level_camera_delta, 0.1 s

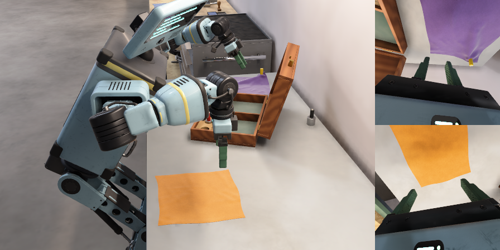R 75 631 1021, 0 100 0, -1 0 100, 110. L 240 658 1843, 51 85 -14, 24 1 97, 40. Base. Camera 794, -2 47 88, 100 4 0

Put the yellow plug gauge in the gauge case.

R500500500 L523507531501485503500
